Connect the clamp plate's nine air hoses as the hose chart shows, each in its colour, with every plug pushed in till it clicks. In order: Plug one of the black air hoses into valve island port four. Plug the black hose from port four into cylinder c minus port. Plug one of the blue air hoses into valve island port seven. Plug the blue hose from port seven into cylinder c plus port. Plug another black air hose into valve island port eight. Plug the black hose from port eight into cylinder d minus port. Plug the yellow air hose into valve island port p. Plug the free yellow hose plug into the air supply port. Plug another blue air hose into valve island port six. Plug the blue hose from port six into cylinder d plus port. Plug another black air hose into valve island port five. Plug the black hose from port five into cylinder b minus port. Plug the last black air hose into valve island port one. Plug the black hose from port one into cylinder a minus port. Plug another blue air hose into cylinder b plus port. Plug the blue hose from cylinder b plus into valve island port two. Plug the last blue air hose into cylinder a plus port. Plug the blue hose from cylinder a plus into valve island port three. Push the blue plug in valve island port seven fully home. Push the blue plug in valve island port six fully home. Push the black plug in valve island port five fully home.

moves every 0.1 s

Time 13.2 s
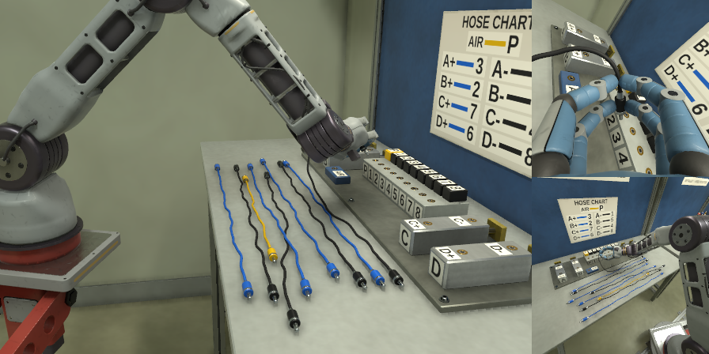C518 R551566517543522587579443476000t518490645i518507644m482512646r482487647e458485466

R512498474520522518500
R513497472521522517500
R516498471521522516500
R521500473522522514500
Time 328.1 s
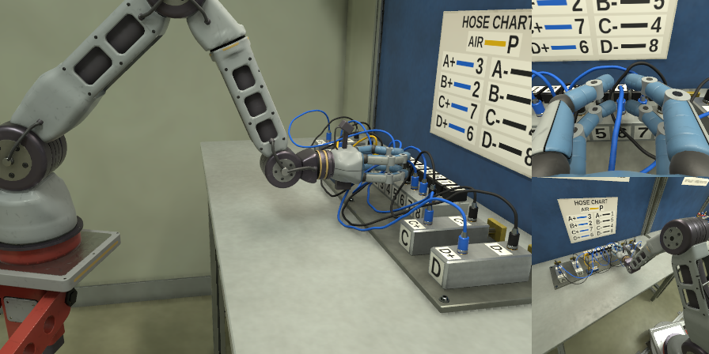C518 R568572487599503516516500401014t518485647i518515646m482514646r482486646e461488474

R505510501t500499500m500502500
Rr500499500
hold
R500500500
R501500500
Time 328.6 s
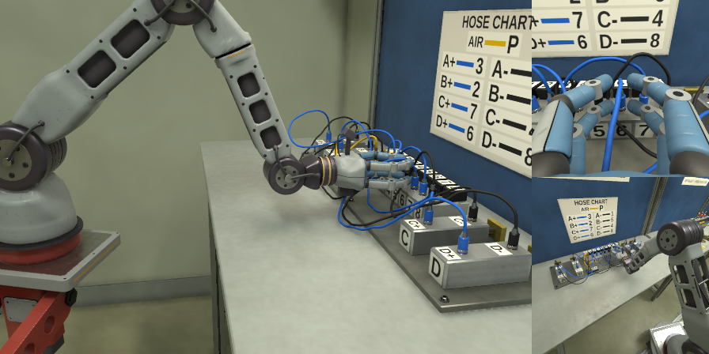C518 R569575487599503516516500401016t518484647i518516647m482516646r482484647e463490474

R505501501
R509502501
R511503502
R511503501
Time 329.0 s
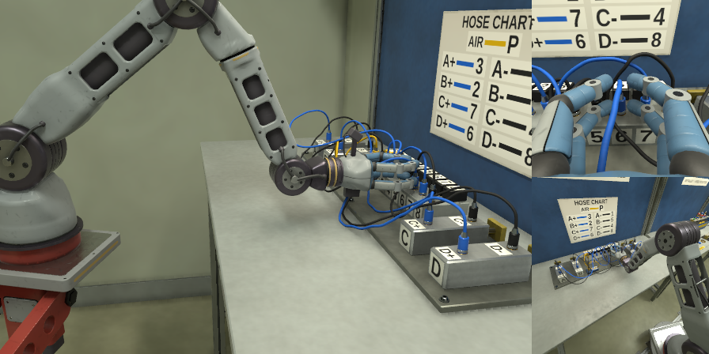C518 R573576488599503516516500401016t518484647i518516647m482516646r482484647e464491474

R509503501
R506502501
hold
hold
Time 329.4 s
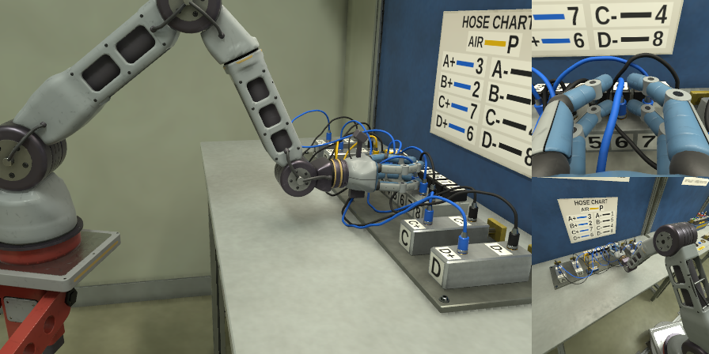C518 R575576488599503516516500401016t518484647i518516647m482516646r482484647e466493475

Rt500502500i500498500m500499500r500502500
Rt500505500i500494500m500496500r500505500
hold
Rt500505500i500494500m500495500r500505500
Rt500505500i500494500m500501500r500500499
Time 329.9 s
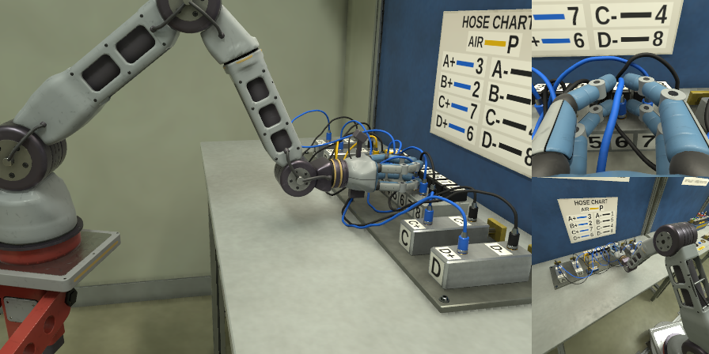C518 R575576488599503516516500401006t518489647i518510647m482514647r482487647e465493475

Rt500505500i500494499r500500499
Rt500505500i500494499
Rt500505500i500493500
Rt500506500
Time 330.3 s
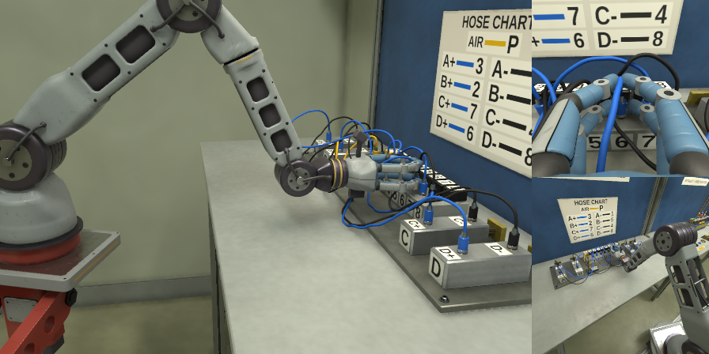C518 R575576488599503516516500401000t518493648i518508648m482515647r482486647e465493475

Rt500505499i500497499
Rt500513494i500482491m500484494r500515494
Rt500522487i500469481m500471486r500528486
Rt500527483i500462474m500465480r500534480
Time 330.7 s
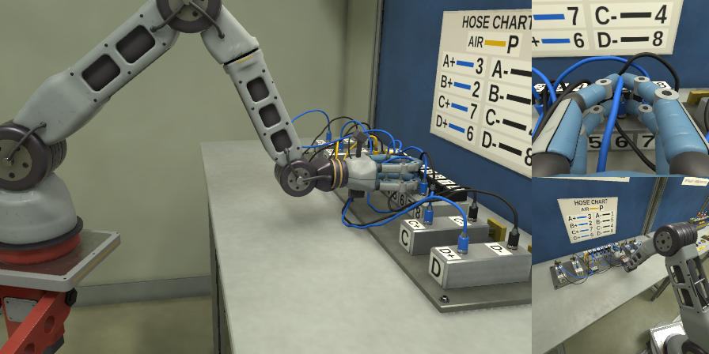C518 R575576488599503516516500401000t518495647i518505647m482512646r482489646e466493475

Rt500522487i500469480m500472485r500528485
Rt500516492i500475486m500479490r500521490
Rt500512495i500481491m500485494r500515494
Rt500507497i500488495m500491497r500509497
